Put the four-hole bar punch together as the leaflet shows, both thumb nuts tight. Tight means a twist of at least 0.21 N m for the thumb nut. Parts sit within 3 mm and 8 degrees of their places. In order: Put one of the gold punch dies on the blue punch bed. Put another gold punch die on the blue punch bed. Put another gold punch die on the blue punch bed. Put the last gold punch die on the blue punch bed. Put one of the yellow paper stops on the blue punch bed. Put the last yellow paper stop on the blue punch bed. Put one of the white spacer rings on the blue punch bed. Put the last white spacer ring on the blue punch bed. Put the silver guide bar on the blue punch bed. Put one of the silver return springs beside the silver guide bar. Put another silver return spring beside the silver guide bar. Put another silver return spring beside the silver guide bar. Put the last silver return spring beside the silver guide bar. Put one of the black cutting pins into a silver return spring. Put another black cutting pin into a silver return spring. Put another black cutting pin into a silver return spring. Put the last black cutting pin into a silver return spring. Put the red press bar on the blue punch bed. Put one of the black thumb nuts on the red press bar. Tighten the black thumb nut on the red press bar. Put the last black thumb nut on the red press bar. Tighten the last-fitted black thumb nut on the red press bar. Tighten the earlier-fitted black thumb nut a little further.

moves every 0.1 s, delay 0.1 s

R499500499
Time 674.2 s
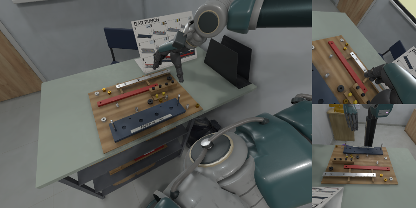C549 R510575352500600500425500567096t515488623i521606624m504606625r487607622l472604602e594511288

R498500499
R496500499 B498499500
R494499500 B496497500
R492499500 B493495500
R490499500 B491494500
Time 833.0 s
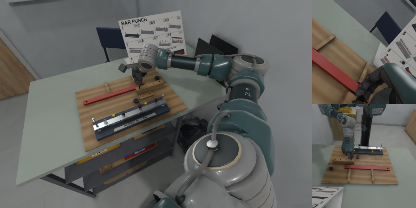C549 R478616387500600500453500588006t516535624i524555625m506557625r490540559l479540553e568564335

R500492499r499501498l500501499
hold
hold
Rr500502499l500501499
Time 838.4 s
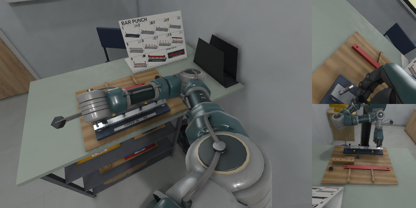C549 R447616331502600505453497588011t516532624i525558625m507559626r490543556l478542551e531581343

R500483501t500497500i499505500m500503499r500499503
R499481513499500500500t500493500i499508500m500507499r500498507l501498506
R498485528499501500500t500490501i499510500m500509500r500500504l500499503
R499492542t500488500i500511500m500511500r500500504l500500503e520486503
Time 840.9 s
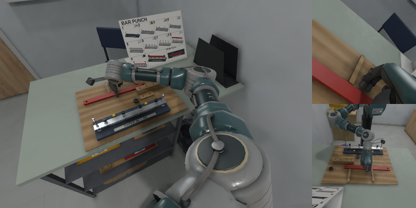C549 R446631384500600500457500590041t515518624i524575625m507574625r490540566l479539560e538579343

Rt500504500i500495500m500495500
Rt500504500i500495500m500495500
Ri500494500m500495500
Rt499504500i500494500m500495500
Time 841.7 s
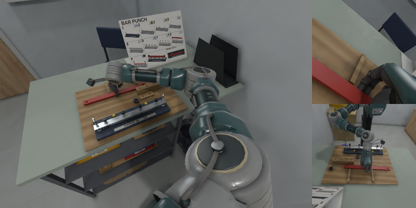C549 R446631384500600500457500590026t515526625i524567626m507568625r490540566l479539560e538580343

Rt503528489i497481494m499483494
Rt503529489m499486494r500500497l501501497
Rt503530488i498482494m499485494r500500497l501501497
Rr500500497
R500498499r500500497l500500498
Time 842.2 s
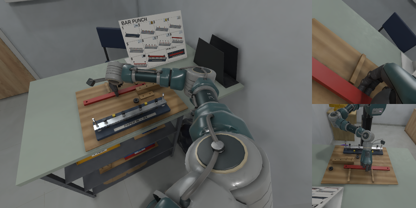C549 R446632384500600500457500590022t515528624i523565625m505565625r490540562l479540556e538580343

R500496499r500500497l500500498
R500494499
R500491499r500501498l500501498
R501489498
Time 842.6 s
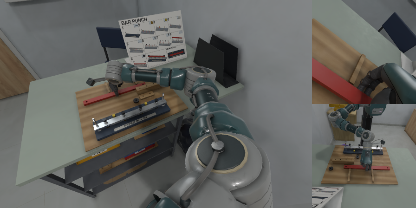C549 R446631384500600500457500590022t515528624i524564626m505565625r490540559l479540553e538580343

R500488498
R500488499r499501499l500501499
R500490499
hold
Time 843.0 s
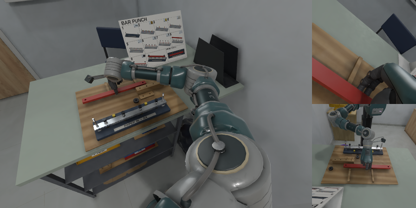C549 R446627384500600500457500590022t515528624i524564626m505565625r490541557l479541552e538578343

Rr500501499
hold
hold
R500488497
R502476495
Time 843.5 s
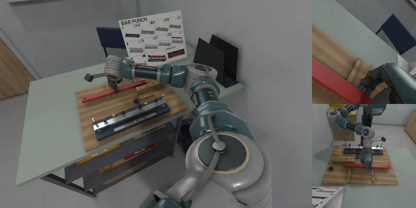C549 R446626384500600500457500590022t515528624i524564626m505565625r490542556l478541551e539578343

R507462488
R513457480
R519458471500499500500
R524463464e524481498
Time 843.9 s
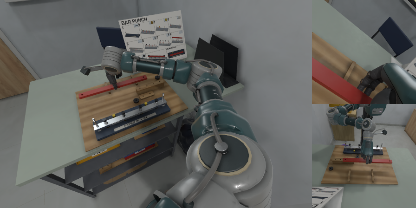C549 R449613380500600501457499590022t515528624i524564626m505565625r490542556l478541551e542574343

R528471458
R531479455
R531489453499499499500
R531497453
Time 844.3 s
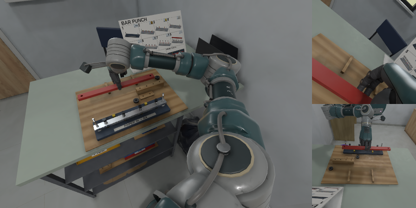C549 R460601364500600501456499590022t515527624i524564626m505565625r490542556l478541551e553567342

R527504459
R522509466
R514511477
R508510486
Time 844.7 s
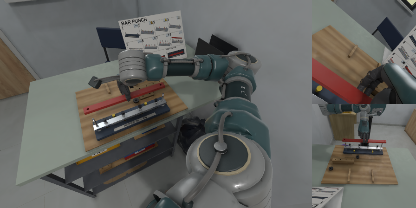C549 R471602348500600501456499590022t515527624i524564626m505565625r490542556l478541551e564564338

R503506493
hold
hold
hold
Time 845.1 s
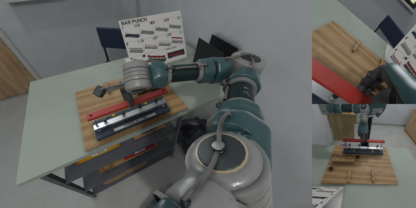C549 R473605344500600500456500590022t515527624i524564626m505565625r490542556l478541551e566564337

R500500500500500499500
R500502501500500498500
R499504500
R500504498
R501503496
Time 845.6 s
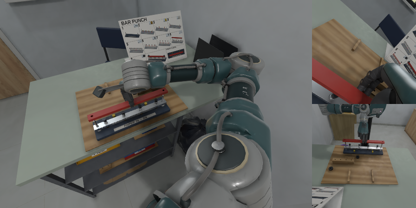C549 R473607345502600500456501590022t515527624i524564626m505565625r490542556l478541551e565564337

R502501496
R501502498
R500502500
R500502500
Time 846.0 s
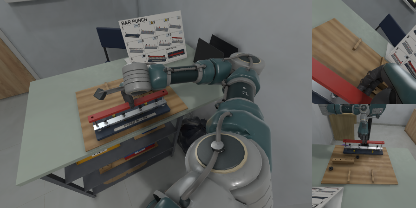C549 R473608344502600500456501590022t515528624i524564626m505565625r490542556l478541551e565564337

R500501499
R500500498
hold
hold
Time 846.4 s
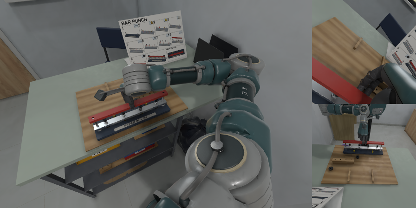C549 R473609344502600500456501590022t515528624i524564626m505565625r490542556l478541551e565565337

R500499498
R500500498
R501501498
R501501498
R500502498i496481494m501485494r500501499
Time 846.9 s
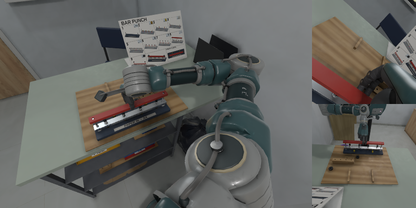C549 R473610344502600500456501590022t515528624i524564626m505565625r490542556l478541551e565565337

R499502498
R499502499
R500502499
Rt503530489i498482493m498487494
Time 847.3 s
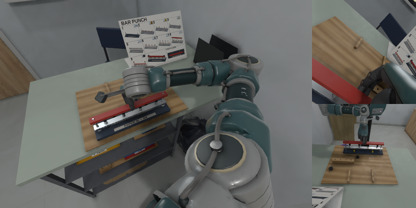C549 R473611344502600500456501590022t515527624i523564626m508564625r490543556l478541551e565565337

R501503498500500500500
hold
hold
R501501498
R501500498499500499500
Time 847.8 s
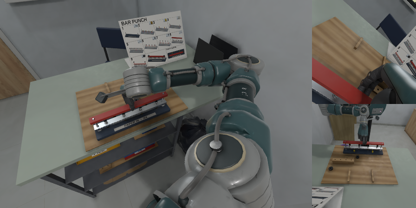C549 R473611344501600501456500590022t515527624i523564626m507564625r490543556l478541551e566565337

hold
R501501497
R501502498
R502502499
R501503500
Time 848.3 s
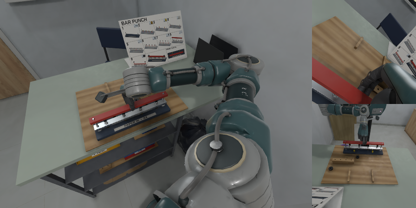C549 R473611344502600500456501590022t515527624i523564626m507564625r490543556l478541551e566565337

hold
R501504499
hold
R501504498
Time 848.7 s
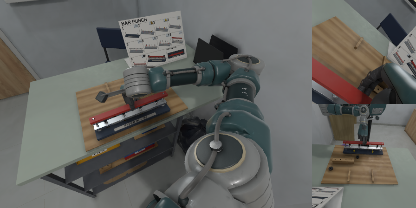C549 R473611345502600500456501590022t515527624i523563625m507564625r490543556l478541551e566565337

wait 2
R501502499499500499500
R501500499498500499500
R502501498
hold
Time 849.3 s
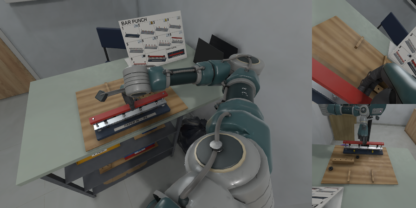C549 R473611344502600498455502590022t515527624i523563625m507564625r490543556l478541551e566565337

R501502498
R500503498
R500504499
hold
R501504499
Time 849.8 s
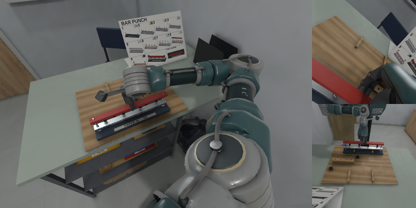C549 R473611345502600499456502590022t514527624i523563625m507564625r490543556l478541551e565565337

R501505498
hold
hold
R501502498
R501500498499500499500
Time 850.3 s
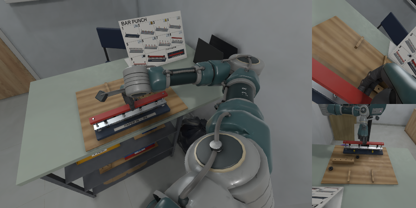C549 R473611345502600499456502590022t514527624i523563625m507564624r490543556l478541551e565565337

R500501498
R500502497
R501502498
R502503499t505531488i498483494m499488496
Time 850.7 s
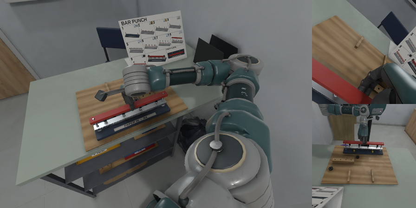C549 R473611344502600498456503590022t514527624i523563625m507564625r490543556l478541551e565565337

R501504499
hold
hold
R501505498
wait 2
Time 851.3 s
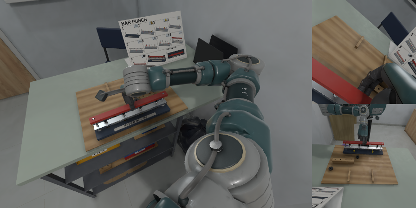C549 R473611345502600498455503590022t515527624i523563625m506564625r490543556l478541551e565565337

R501502498499500499500
R501500498
hold
R502501498
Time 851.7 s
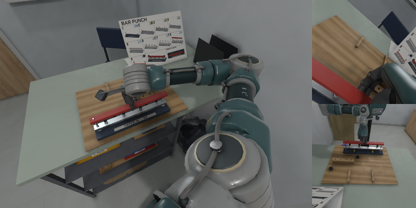C549 R473611344503600497455504589022t515527624i523564626m506564625r490543556l478541551e565565337

R501502498
R500503498
hold
R500504499
hold
R501504499
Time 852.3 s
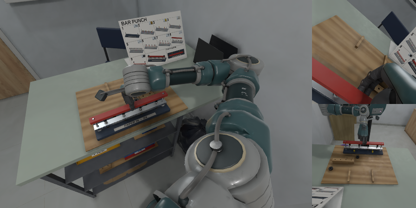C549 R473611345503600498455503589022t515527624i523564626m506564625r490543556l478541551e565565337

hold
hold
R501502498
R501500498
R500500499500500500500
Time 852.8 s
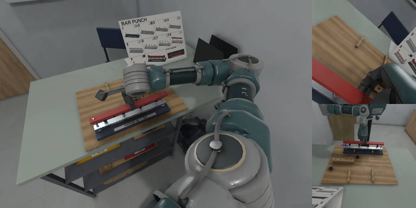C549 R473611345503600497455503589022t515527624i523564626m506564625r490543556l478541551e565565337

R499501498
R501502498
R502503499
R502503498
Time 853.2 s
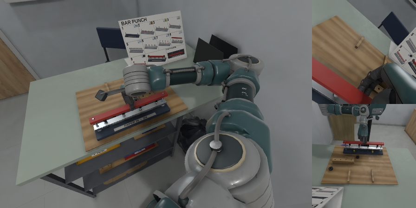C549 R473611345502600498455503589022t515527624i523564626m506564625r490543556l478541551e565565337

R501504497
R501504498
R501504498500500499500
hold
Rt503530488i498483494
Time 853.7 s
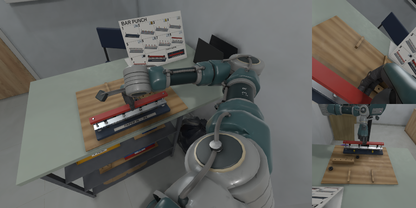C549 R473611345502600498455503589022t515527624i523564626m506564625r490543556l478541551e566565337

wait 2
R501502498
R501500498
hold
R502501498
R501502497
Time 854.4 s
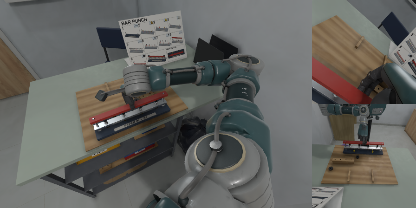C549 R473611344503600498455503589022t515527624i523564626m506564625r490543556l478541551e566565337

R499502498
R499503498500500500500
R500503499
R501504499
R501504498
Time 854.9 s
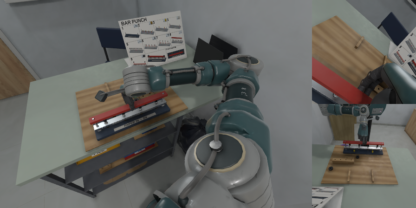C549 R473611345502600498455502589022t515527624i523564626m506564625r490543556l478541551e565565337

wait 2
R501502498
R501500498
R500501497500500500500
hold
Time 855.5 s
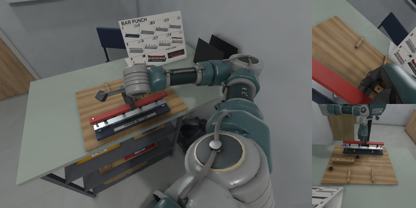C549 R473611344502600498455503589022t515527624i523564626m506564625r490543556l478541551e566565337

R501502498
R502503499
R501503499
R500504499
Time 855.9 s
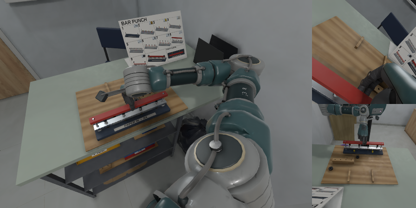C549 R473611344502600499455502589022t515527624i523564626m506564625r490543556l478541551e566565337

hold
R501504498
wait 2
R501502498
R501500498
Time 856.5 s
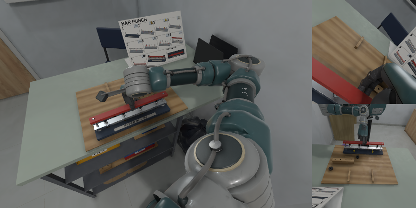C549 R473611345502600499455502589022t515527624i523564626m506564625r490543556l478541551e566565337

hold
R502501498
R501502498
R499503498m499486495
hold
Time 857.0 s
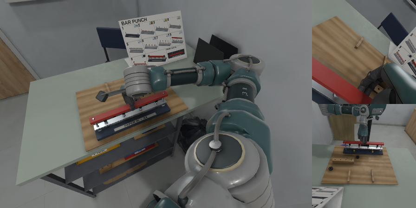C549 R473611344502600499455502589022t515527624i523564626m506564625r490543556l478541551e566565337

R500504499
R501504499
R501504498
hold
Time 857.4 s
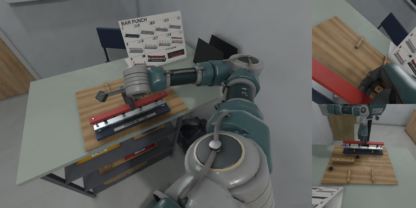C549 R473611345502600499455502589022t514527624i523564626m506564625r490543556l478541551e566565337

hold
R501502498500500500500
R501500498
R501500497
R501501497
R501502498
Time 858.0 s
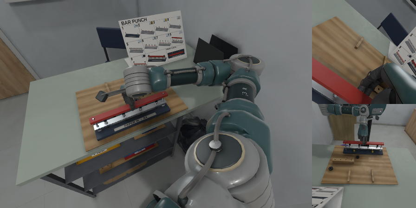C549 R473611344501600499455502589022t514527624i523564626m506564626r490543556l478541551e566565337

R502503499
R501503499
R501504499
hold
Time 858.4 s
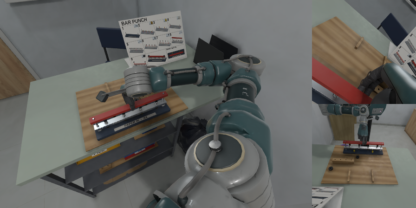C549 R473611345501600499455501589022t515527624i523564626m506564625r490543556l478541551e566565337

R501505498
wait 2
R501502498
R501500498
R501500499
R502501499
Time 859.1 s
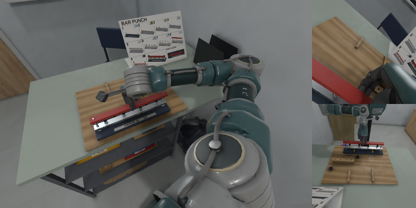C549 R473611344501600499455502589022t515527624i523564626m506564626r490543556l478541551e566565337

R501502498
R500503498
R501503497
hold
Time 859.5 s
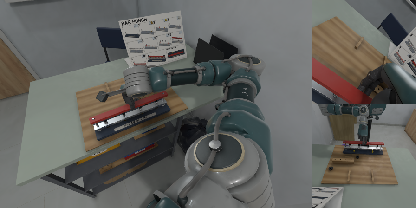C549 R473611344501600499455501589022t514527624i523564626m506564626r490543556l478541551e566565337

R501504498
hold
R501504499
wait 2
R501502498500500500500
R501499498
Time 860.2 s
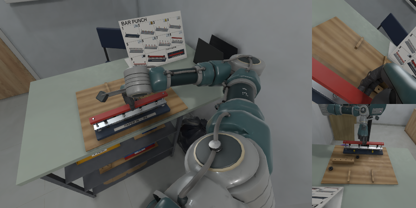C549 R473611345501600499455501589022t515527624i523564626m506564625r490543556l478541551e566565337

R500500498
R499501499t503530489m500486493
R501502499
R502502498
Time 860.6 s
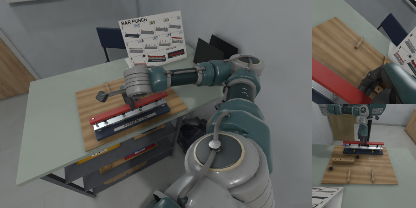C549 R473611344501600499455501589022t514527624i523564626m506564625r490543556l478541551e566565337

R502503498
R501503497
R501503498
R501504498
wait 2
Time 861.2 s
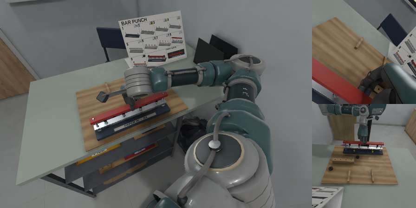C549 R473611344501600500455501589022t515527624i523564626m506564625r490543556l478541551e566565337

R501502498
R501500498499500499500
hold
R502501498
R501502498
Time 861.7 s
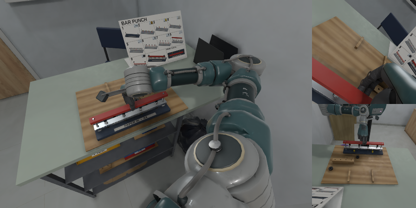C549 R473611344501600499455502589022t515527624i523564626m506564625r490543556l478541551e566565336

R500503498
R500503499
hold
R501504499
hold
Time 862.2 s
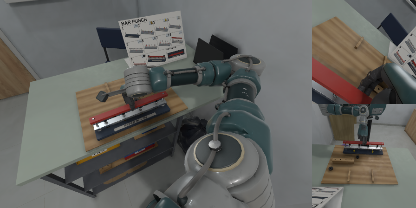C549 R473611345501600499455501589022t515527624i523564625m506564625r490543556l478541551e566565337

hold
R501502498499500499500
R501500498498500499500
hold
R501501497
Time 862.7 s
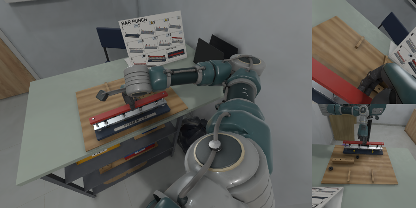C549 R473611344502600497455503589022t515527624i523564625m506564625r490543556l478541551e566565337

R501502498
R502502499
R501503499
R500503499
R500504498
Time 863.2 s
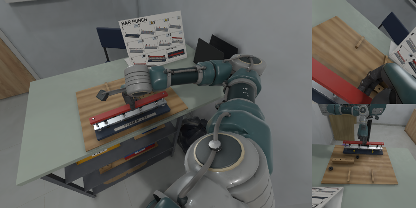C549 R473611345501600498455503589022t515527624i523564625m506564625r490543556l478541551e566565337

R501504498
hold
Rm499487495
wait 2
R501502498
R501500498499500499500
R501500499
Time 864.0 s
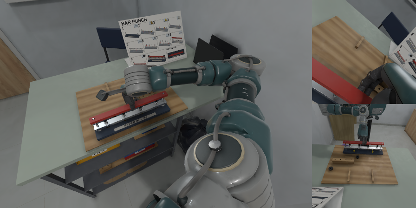C549 R473611345501600497455503589022t515527624i523564625m506564625r490543556l478541551e566565337

R501501500
R500502499e502496500
R500503498
R501503497
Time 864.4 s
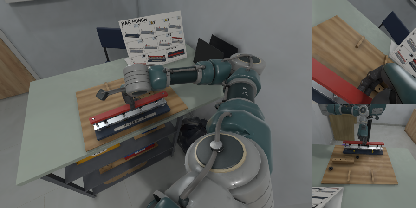C549 R473611345502600497455504589022t515527624i523564625m506564625r490543556l478541551e566564337

R502504497
R501504498
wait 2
R501502498
R501500498
